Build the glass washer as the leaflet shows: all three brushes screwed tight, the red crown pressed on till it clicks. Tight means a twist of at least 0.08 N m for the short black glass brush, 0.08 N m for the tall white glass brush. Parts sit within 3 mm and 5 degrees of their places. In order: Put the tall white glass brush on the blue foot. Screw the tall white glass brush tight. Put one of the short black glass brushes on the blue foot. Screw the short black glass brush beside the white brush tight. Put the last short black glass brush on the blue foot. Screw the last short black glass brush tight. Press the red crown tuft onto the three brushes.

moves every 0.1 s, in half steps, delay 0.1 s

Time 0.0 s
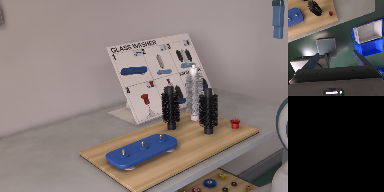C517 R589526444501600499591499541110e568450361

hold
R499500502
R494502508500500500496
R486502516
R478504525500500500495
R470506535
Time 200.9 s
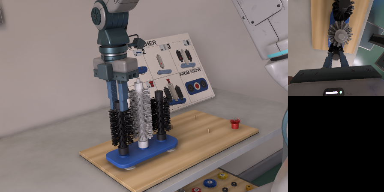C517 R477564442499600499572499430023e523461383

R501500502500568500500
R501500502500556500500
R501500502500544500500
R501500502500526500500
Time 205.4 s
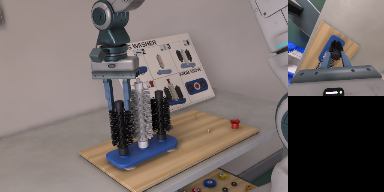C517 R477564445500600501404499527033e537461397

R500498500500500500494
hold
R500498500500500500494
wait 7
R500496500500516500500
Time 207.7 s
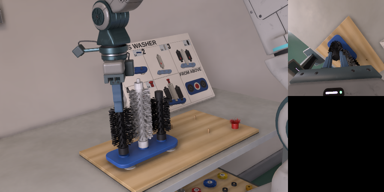C517 R479565444501600500517499598023e531461391

R500498500500586500500
R500496500500586500500
R500496500500586500500
R500496500500586500500
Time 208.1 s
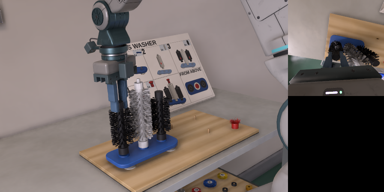C517 R479565443501600499572499570023e529460389

R500496500500586500500
R500496500500586500500
R502496499500586500500
R502496499500584500500
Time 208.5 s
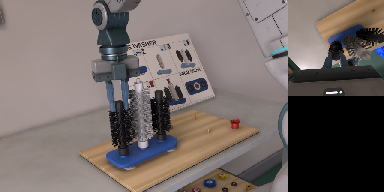C517 R478565442501600499599499515023e526461386

R502496499500584500500
R502496499500586500500
R502496499500586500500
R502496499500586500500e481504483
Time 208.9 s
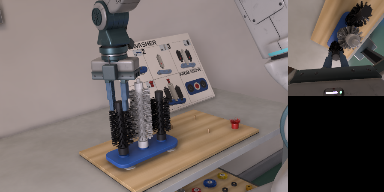C517 R477565442500600499589500455023e524461384

R502494499500584500500
R502496499500578500500
R502496499500568500500
R500496500500556500500
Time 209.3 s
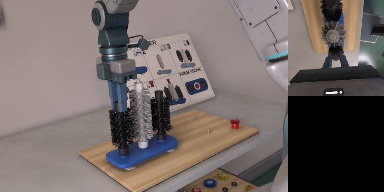C517 R476565442499600499550499413023e521462381

R501496502500544500500
R502496501500526500500
R502496499500510500500
R502496499
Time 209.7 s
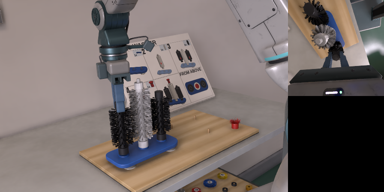C517 R476565443499600499526499403023e520462380

hold
R502496499500500500514
R502496499500500500510
hold
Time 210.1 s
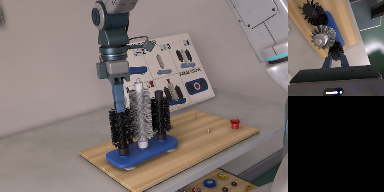C517 R476564443499600499525500403034e520462380

R500500500
R500500500500496500500
R500500500500478500500
R500498500500456500500
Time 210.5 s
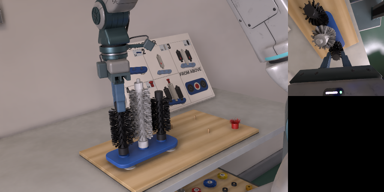C517 R476564443499600499531500405033e520462380

R500500500500436500500
R502500499500422500500
R500500500500408500500
R500498500500396500500
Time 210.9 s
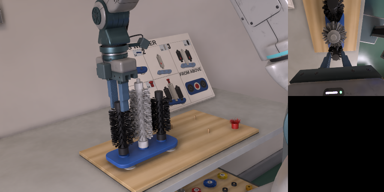C517 R477564442499600499576500435033e523461383

R500498500500390500500
R500500500500388500500
R500500500500390500500
R498500501500390500500
